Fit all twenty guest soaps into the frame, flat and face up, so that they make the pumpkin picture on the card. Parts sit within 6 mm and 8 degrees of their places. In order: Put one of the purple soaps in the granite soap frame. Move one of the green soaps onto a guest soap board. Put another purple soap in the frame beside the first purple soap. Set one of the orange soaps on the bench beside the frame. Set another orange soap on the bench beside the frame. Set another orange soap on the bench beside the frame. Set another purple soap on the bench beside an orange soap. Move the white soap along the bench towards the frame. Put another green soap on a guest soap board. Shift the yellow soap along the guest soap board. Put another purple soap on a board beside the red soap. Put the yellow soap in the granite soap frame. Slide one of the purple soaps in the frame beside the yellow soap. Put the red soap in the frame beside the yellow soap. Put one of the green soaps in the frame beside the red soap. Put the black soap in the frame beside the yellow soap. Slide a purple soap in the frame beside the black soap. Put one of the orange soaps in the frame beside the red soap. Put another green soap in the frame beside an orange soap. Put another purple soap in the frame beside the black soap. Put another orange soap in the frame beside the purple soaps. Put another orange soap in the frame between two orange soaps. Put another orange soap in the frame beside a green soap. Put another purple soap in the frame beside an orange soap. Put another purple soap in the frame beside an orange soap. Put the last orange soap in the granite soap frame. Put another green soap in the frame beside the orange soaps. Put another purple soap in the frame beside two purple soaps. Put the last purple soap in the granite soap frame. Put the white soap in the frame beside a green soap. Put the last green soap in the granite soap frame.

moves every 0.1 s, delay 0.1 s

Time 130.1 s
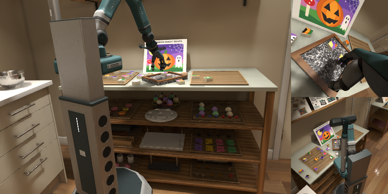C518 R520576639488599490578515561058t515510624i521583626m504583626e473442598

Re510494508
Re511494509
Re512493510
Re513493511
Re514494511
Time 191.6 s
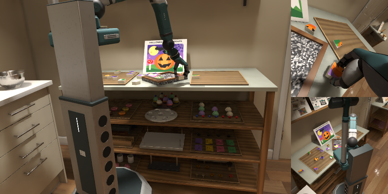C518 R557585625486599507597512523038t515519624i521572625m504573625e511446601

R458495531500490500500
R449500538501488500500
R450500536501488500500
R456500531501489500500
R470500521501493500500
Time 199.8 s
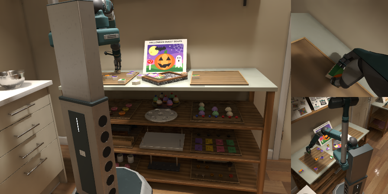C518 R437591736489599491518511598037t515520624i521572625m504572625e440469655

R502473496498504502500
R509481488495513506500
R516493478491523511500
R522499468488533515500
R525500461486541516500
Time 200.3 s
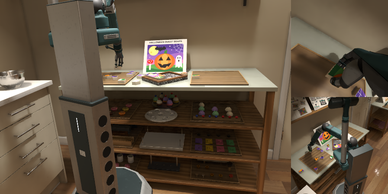C518 R440582730477597488535519592037t515520624i521572625m505572625e442458653

R526500458485545516500
R526501458485547514500
R526501457484548512500
R526501456484548510500
R526500456484548507500
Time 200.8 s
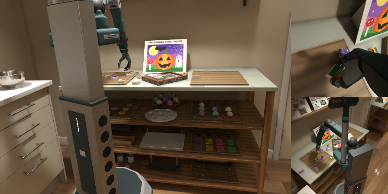C518 R452582706443582503581555521037t515520624i521572625m505572625e451449650

R525500456484548505500
R523500457483548503500
R521502456483548501500
R520503456482547499500
R519504457481547497500
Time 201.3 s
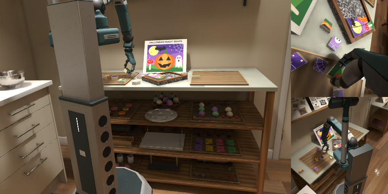C518 R464582685450582528561556443037t515520624i521572625m505572625e459444646

R519509459481547494500
R518513462480545493500
R516514466481540492500
R512513471483534492500
R507509481488522494500
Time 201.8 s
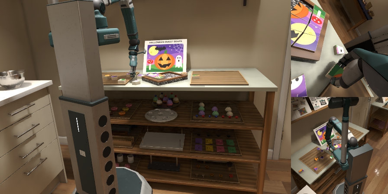C518 R476589661487597523489521403037t515520624i521572625m505572625e468449645

R502505491494511497500
R500502497497504498500
hold
R500500500500500500500
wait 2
R500501500
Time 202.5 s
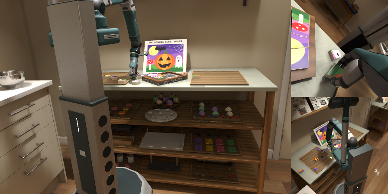C518 R478591656495599515474514405037t515520624i521572625m505572625e471453645

R500503500
R499507500
R499510501t501505500i500497500m499498500
R500508501t500502500i500499500m500499500
R500504500t500499500i500501500m500501500
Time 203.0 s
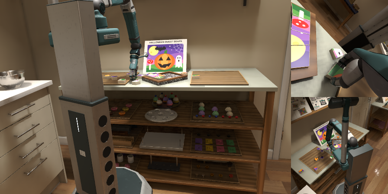C518 R478594657495599515474513404037t515520625i521572625m504572625e471456646

Rt500497500i500503500m501503500
R500500500t500495500i500505500m500505500
Rt500492500i500509500m500509500
Ri500507500
hold
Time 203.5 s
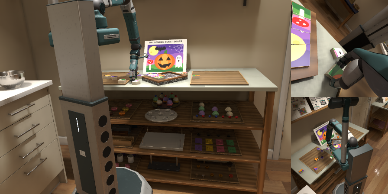C518 R478595657495599515474514404051t515513625i521580625m504580626e471457646

R500498500
R500492500
R500485500
R500477500501499500500
R500475500503496502500t500502500i500499500m500498500
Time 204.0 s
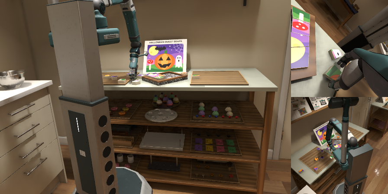C518 R478590657495599516474514404056t515511625i521582625m504583625e470453645

R501484499507488505500
R503495499511480507500
R504500499516472509500
R504501499519465509500
R504501499520460507500
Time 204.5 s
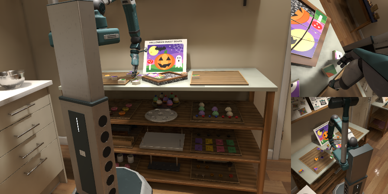C518 R478584657479594528500529404053t515513625i521581625m504581625e472443641

R504501500519459505500
R504501501518458502500
R503501502517456500500
R502500502515455497500
R502499502514455495500
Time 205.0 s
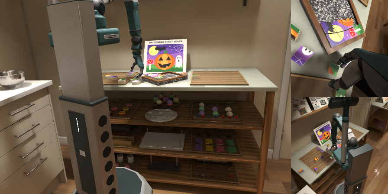C518 R479584657448580529560559446053t515513625i521581625m504581625e476439636

R502499502513454492500
R501499502512453490500
R499499502510453488500
R498500503508453485500
R498500503508452483500
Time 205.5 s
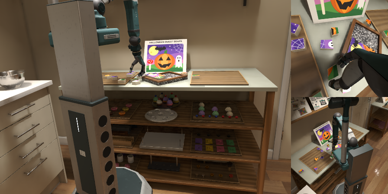C518 R480584657452587495581547535053t515513625i521581625m504581625e477438635

R497501502506452481500
R496502501505453479500
R496503501504455478500
R496503500503460478500
R496503499503468481500
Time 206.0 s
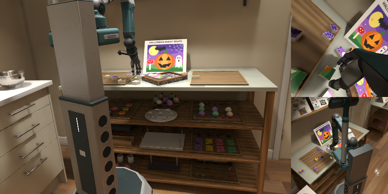C518 R481585658502598481533517593053t515513625i521581625m504581625e474440638

R497503499502481488500
R498502500501491494500
hold
R500500500
hold
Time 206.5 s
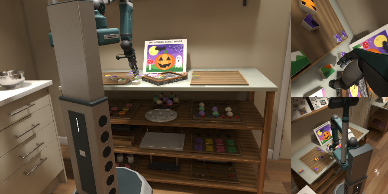C518 R481586658522597486511511599053t515513625i521581625m504581625e472443641

hold
R498500499
R496502499499501502500
R495508498499503503500
R495514498500503503500
R497519499
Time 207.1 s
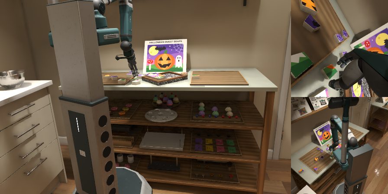C518 R479589657519597485513513598053t515513625i521581625m504581625e472444641

R499520500t500505500i500495500m500495500
R499514500
R499506500i500495500m500495500
Rt500504500i500496500m500495500
R500500500t500504500i500495500m500495500
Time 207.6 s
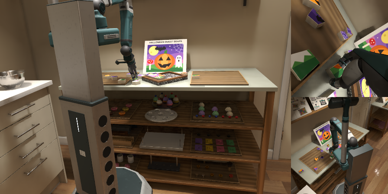C518 R478596657518597485514513598043t515517625i521576625m504575625e472452644

Rt500504500i500496500m500495500
Rt500499500i500496500m500499500
Rt500504499i500499500m500499499
Rt500509499i500497500m500498499
Rt501510498i500497499
Ri500495499m500496499
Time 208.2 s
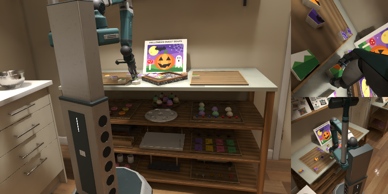C518 R478596657518597485514512598038t515519624i521573625m504572625e472452644

R500499500
R500493500
R500484500t500508499
R502472500500501500500
R507465498500503500500
